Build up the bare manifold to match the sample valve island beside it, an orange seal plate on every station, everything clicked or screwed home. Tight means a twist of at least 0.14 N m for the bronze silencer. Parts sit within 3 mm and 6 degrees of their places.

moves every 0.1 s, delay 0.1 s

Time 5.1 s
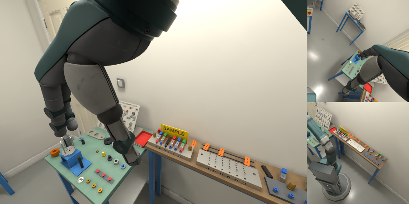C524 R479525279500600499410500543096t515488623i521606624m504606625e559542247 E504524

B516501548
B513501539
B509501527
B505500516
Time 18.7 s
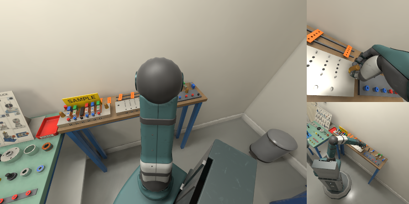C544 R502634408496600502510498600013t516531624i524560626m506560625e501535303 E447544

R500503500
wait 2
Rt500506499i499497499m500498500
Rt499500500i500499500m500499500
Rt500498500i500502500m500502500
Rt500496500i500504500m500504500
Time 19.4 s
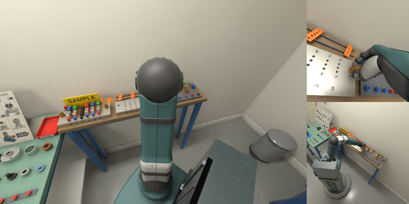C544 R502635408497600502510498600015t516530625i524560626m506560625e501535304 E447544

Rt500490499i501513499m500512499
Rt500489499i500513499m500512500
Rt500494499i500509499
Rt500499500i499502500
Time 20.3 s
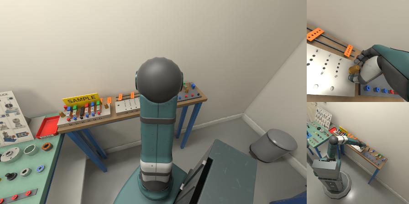C544 R502635408499600501507499600037t516520624i524573625m506573625e501535304 E447544

R497498501492472483500
R497499500492473484500
R496500500492473485500
R496499500492473486500
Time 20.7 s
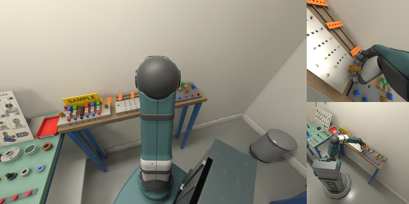C544 R502634408524597494470514594037t516521624i524573625m506573625e501536308 E447544

R497500500492472487500
R497500499493472487500
R497501499493472488500
R498501499493472489500
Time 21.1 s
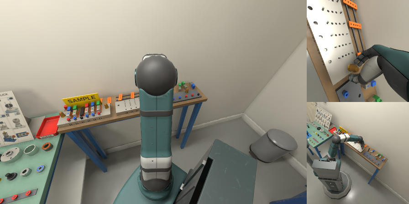C544 R502634408545590497440532573037t516521624i524573625m506573625e500538311 E447544

R499501499493472489500
R499500498493472490500
R499500497493472491500
R499501498491465490500
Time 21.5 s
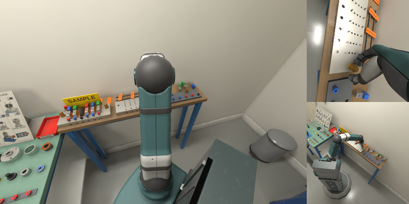C544 R502633408557582510422549540037t516521624i524573625m506573625e499539314 E447544

R500501497489454488500
R502501496487446488500
R503501496486444491500
R503502498487451494500
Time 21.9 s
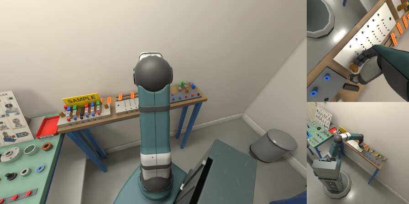C544 R502634407555576534425563481037t516521624i524573625m506573625e498540317 E447544

R503502499490462497500
R503502499493475499500
hold
R500501500499497500500
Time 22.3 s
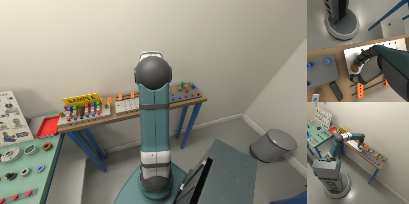C544 R502634407535579549453561436036t516521624i524573625m506571625e498541320 E447544

R500501500m501503501
hold
Rm501504501
Rt500505500i500495500m501496500
hold
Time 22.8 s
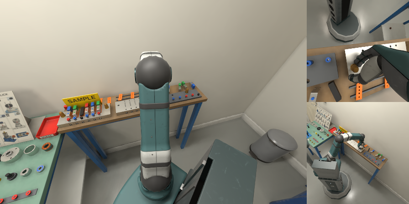C544 R502634407534580550455560434036t516521624i524573625m506571625e498542321 E447544

Ri500495500m500495500
Rt499504500i500495500m500501500
Ri500495500
Rt500503500i500495500
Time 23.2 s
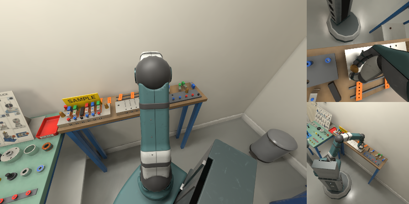C544 R502634407534580549455560434026t515526624i524566626m507569625e498542321 E447544

Rt500504500i500500499
Rt500499500i500498499m500499500
Rt500505499i499495499m500497499
Rt501507498i499493499m500496499
R500500501500508500500
R499500502500521500500t501508498m500496499
R497500504500535500500t501508498i499494499m500495499
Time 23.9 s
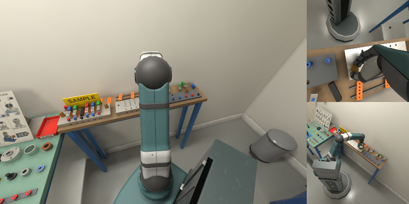C544 R502634407536580548452560436023t515529624i524564626m507569625e498542321 E447544

R497500505501547500500t502509497i499493498
R498500507501555500500t502510497m499494498
R499501508501559500500t502511497i499492498m499493498
R500500508501560500500t502512497
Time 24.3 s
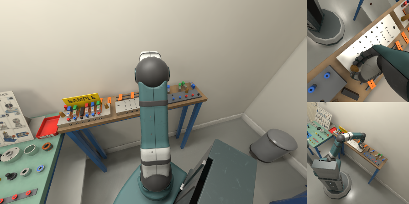C544 R501634408557580518424560476023t514529624i524564626m507569625e498544326 E447544

R502500508501560500500t502513497i498492498m500492498
R504500507500561500500t502514496i498491497
R505501506500562500500
R506501505501555500500
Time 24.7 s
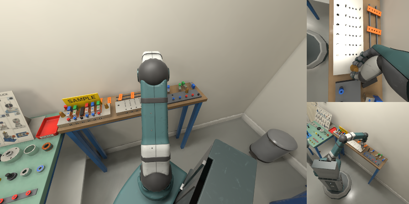C544 R501634409551580467432561542022t515529624i525564626m506569625e499548332 E447544

R506500503501544500500
R505500501500535500500
R505500501500532500500
R505500500500538500500
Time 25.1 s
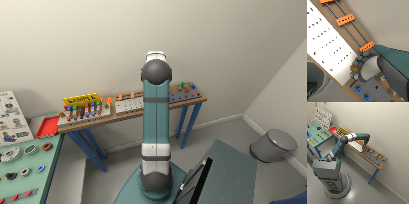C544 R502635409520580443473560575022t515529624i525563626m506568625e501549333 E447544

R507500499500549500500
R507500498499558500500
R507500497499561500500
R506500495499561500500
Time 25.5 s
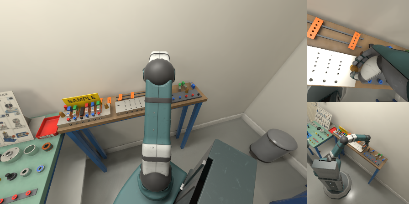C544 R503635409481580443526560576022t515529624i525563625m506568625e504548331 E447544

R505500494500560500500
R504500494499558500500
R502500493499557500500
R501500493499557500500t502513497i498493498m500494498
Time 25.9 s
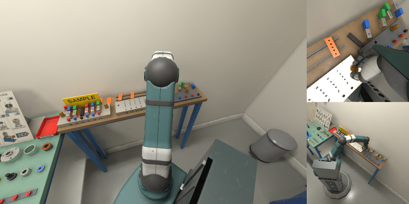C544 R503635409444580479574560530022t514529624i525563625m506568625e504544325 E447544

R499500493500556500500t502515496i498492498m500493497
R498500494499555500500
R497500495499553500500t502513497i498493498m500493498
R496500496499547500500t502514496i498492498
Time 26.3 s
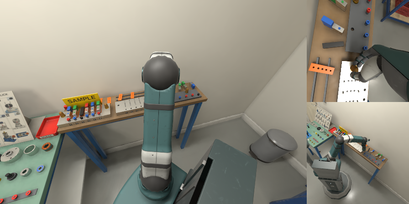C544 R503635408445580526572560467022t514529624i525563626m506568625e503541319 E447544

R496500497500536500500m500493498
R497500499500523500500
R498500500500510500500
hold
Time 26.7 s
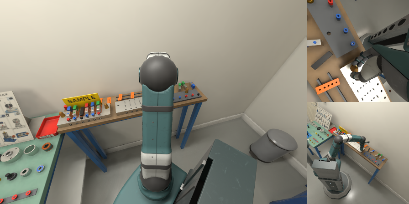C544 R503635407466580550545560434022t514529624i524563626m507568625e502540317 E447544

R499500500500500500500
hold
hold
Rt503512497i498494498m500494498
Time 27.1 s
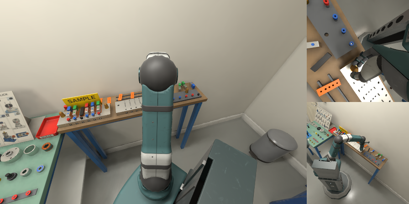C544 R503635407468580550543560432022t514529624i524563626m507568625e501540317 E447544

Rt502504499i499500499m500498499
Rt501495500i500507500m500503500
Rt501492500i500509500m500505500
Rt501492500i500510500m500505500
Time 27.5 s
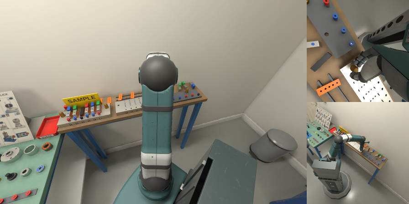C544 R503635407467580550543560433026t515527624i524566625m507569625e502540317 E447544

Ri499505500
Rt500498500m500501500
hold
R501500501500493500500i500499500
R502499502500480500500t500501500m500499500
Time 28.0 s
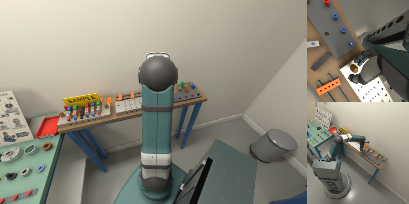C544 R503635407467580551543560433038t515520624i523574626m507573625e501540317 E447544

R503498503500467500500
R504497504500455500500
R503498505500449500500
R502499506500446500500
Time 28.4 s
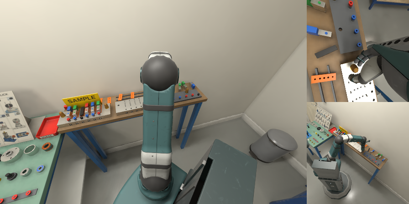C544 R503634408449580532568560458037t515521624i524573625m507573625e503540318 E447544

R501499506500445500500
R499499506501443500500
R498499506501442500500
R497500506500442500500
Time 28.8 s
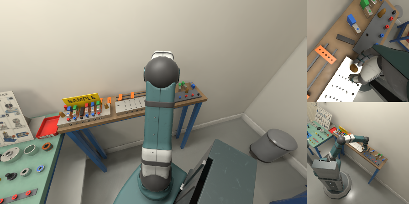C544 R503633408442580485578560519037t515521624i524573625m507573625e504543324 E447544

R495500505500441500500
R494500504500440500500
R494500502500440500500
R494500501500439500500
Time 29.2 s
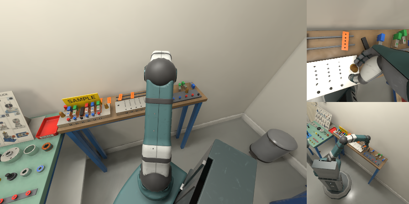C544 R503633409473580446536560571037t515521624i524573625m507573625e504547330 E447544

R494500500500445500500
R495500499500457500500
R496500498500466500500
R497500498500469500500
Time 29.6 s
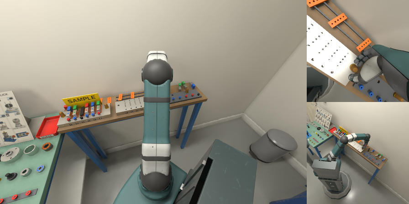C544 R502633409518580442476560576037t515521624i524573625m507573625e501549333 E447544

R497500497500463500500
R496500496500451500500
R496500495500443500500
R497500494500440500500
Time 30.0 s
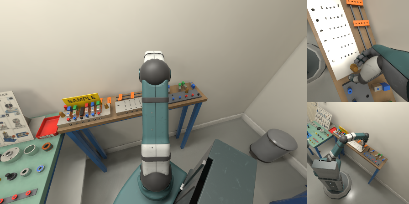C544 R502634409546580461439560552037t515521624i524573625m507573625e499548332 E447544

R499500493500440500500
R500501493500441500500
R502501494499442500500
R503502495499444500500
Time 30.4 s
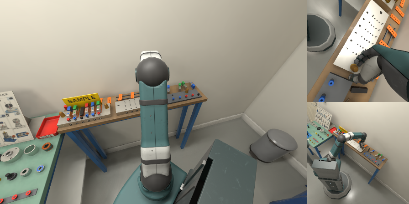C544 R502634408559580510421560487037t515521624i524573625m507573625e498545326 E447544

R503502496500451500500
R502502497500461500500
R502501498500475500500
R501501499
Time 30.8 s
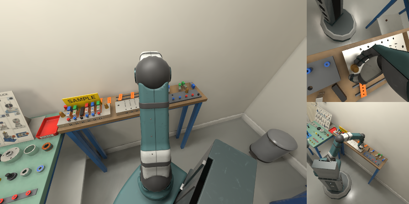C544 R502634408539580546448560439036t515521624i524573625m507572625e498542321 E447544

Rm500503500
R500501500500500500500m500504501
hold
Rm500505501
Rt500505500i500495500m500496500
R500501499
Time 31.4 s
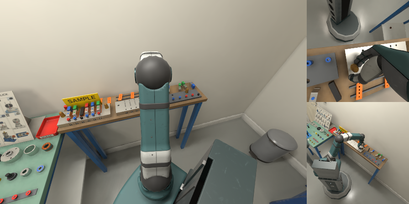C544 R502634408534580550455560434036t515521624i524573625m506571625e498542320 E447544

Ri500495500m500499500
Rt500504500i500495500m500502500
Rt500504500i500495500
Ri500494500
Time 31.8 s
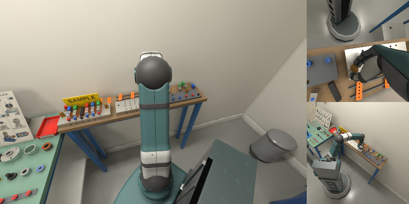C544 R502635407534580550455560434027t516526624i524567626m506569625e498541320 E447544

Rt499504500i500493499
Rt500502500i500497499m500499500
Rt500508498i499495498m500496499
Rt501513496i498492497m500494498
R500500502500507500500t501515495m500493497
R498500503500520500500m500493498
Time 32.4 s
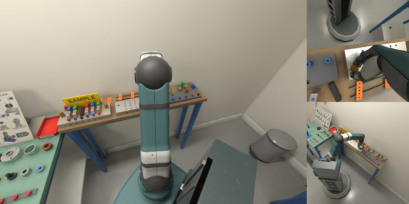C544 R502635407534580550454560434022t515529624i524564626m506569625e498541320 E447544

R497500504500535500500
R497501505501548500500
R497501507501555500500
R499500508501558500500
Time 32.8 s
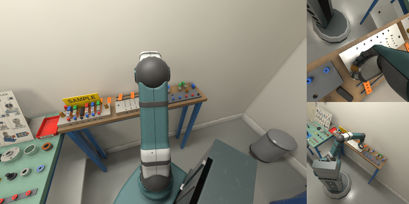C544 R502634407553580529430560461022t515530624i524564625m506569625e498544324 E447544

R500500508501560500500
R502501508501561500500
R504501507501561500500
R505501506501561500500
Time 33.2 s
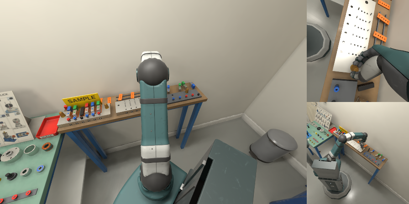C544 R501635408557580479425560527022t515530624i524564625m506569625e498548331 E447544

R506500505500556500500
R506500504500544500500
R505500502500535500500
R505500501500532500500
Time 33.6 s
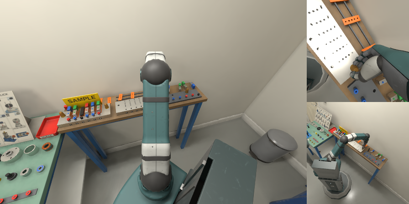C544 R502635409527580446465560571022t515529624i524564625m506568625e501549333 E447544

R506500501500538500500
R507500500500549500500
R508500499500558500500
R508500497499561500500
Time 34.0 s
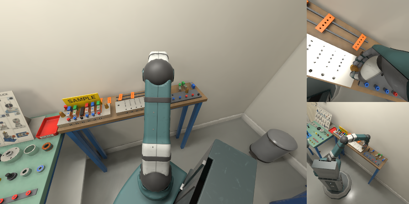C544 R502635409493580441509560580022t515530624i524564625m506568625e503549332 E447544

R507500496499561500500
R506500494499559500500
R504500493500558500500
R503500493500558500500
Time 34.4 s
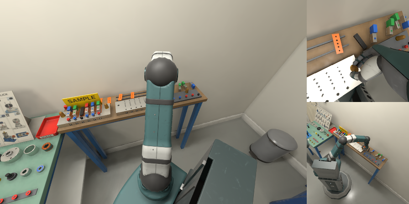C544 R503635409450580467566560545022t515529624i524564625m506568625e504545327 E447544

R501500493499557500500
R499500493499556500500
R498500494499554500500
R497500494499553500500
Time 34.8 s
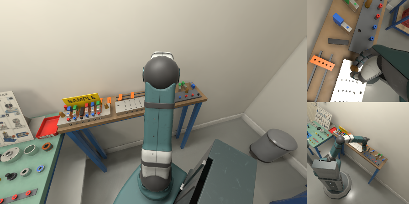C544 R503635408442580515578560481022t515529624i524564625m506568625e503541320 E447544

R497500495500547500500
R497500497500536500500
R497500498500523500500
hold
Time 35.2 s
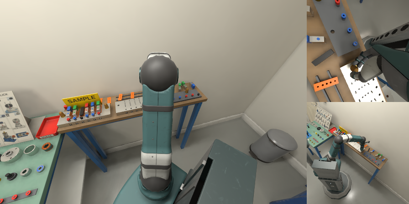C544 R503635407463580548549560438022t515529624i524564625m506568625e502540317 E447544

R499500500500502500500
R500500500500500500500
hold
Rt501507498i499496499m500497499
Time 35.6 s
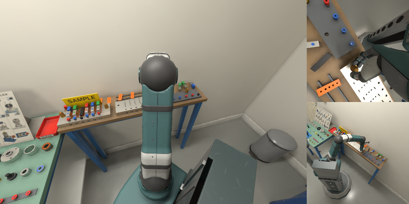C544 R503635407467580550543560433022t515529624i524564625m506568625e502540317 E447544

Rt501500500i500501500m500500501
Rt500498500i500502500m500502500
Rt500496500i500505500m500505500
Rt500493500i500509500m500507500
Rm500503500
hold
